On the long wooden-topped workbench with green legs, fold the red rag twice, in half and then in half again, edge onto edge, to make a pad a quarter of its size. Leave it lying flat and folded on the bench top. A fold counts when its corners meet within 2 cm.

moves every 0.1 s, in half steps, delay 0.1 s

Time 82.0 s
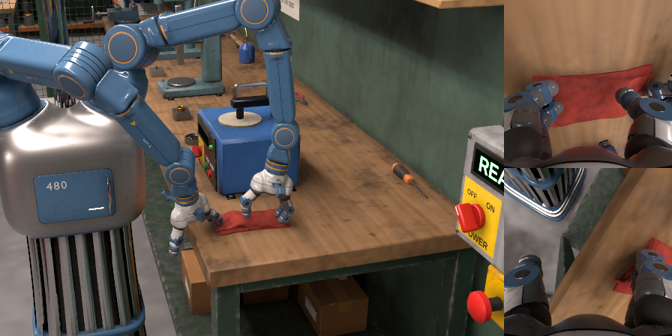C523 R462708627510596527567474569115t500428616i515570618m485573616e410596598 L506700641477597494407476473070t500547616i515454617m485455618e502573654

hold
Rm499496502 Lm499499500
Li500500501
Rm499495503 L502500501
R500502500 L507500503
Rm499494503 L511502504
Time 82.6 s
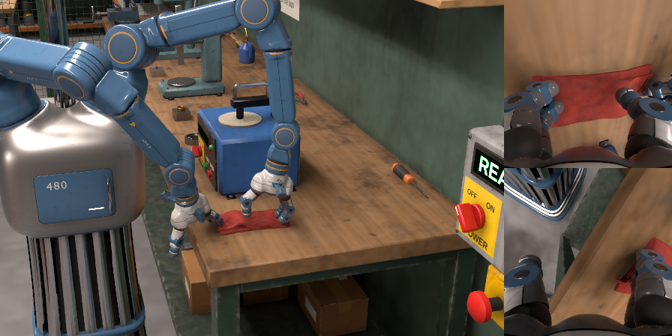C523 R462708627510596527567473569115t500428616i515570618m485573617e410596598 L507700641477597494407476473069t500547616i515455617m484455618e502573654

L513502503
Rm499493502 L511500504i501499500m500499499
L509500504
Rm498493502 L507502503m500498499
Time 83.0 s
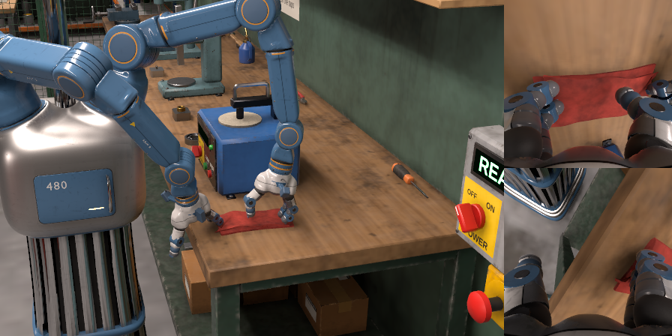C523 R462708627510596527567473569115t500428616i515570618m485572617e410596598 L509700642477597494407476473069t500547616i515455618m485455617e502573655

hold
hold
Rm499493503
L500498500m500498501
R498494499 L500492500500500498500
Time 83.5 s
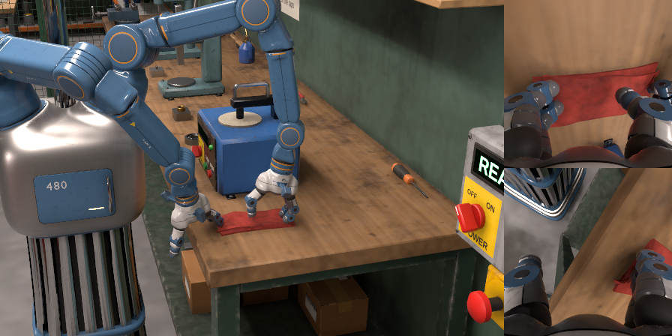C523 R462708627510596527567473569115t500428616i515570618m484571617e410596598 L510700642477597494407476473069t500547616i515455617m485455617e502573655

R498486499 L500484500501500496500i501498500m500498501
R497476497m500493503 L500474500503500493500i500499500
R494466493 L498466500504500489500m500501500
R486458485m501501500 L491466504503502487500
